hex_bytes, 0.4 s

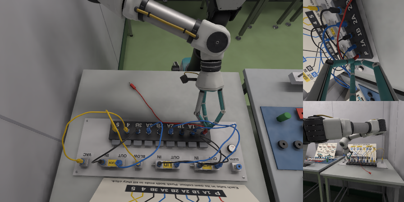R 187 565 169, 6 75 -66, 81 35 47, 0, tips 0 -2 198, -5 7 197, -5 -1 199. Base. Camera 654, -1 90 43, 100 1 0

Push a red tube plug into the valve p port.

82F81E7BA800800800E118007808188B683382E75786482F800800800
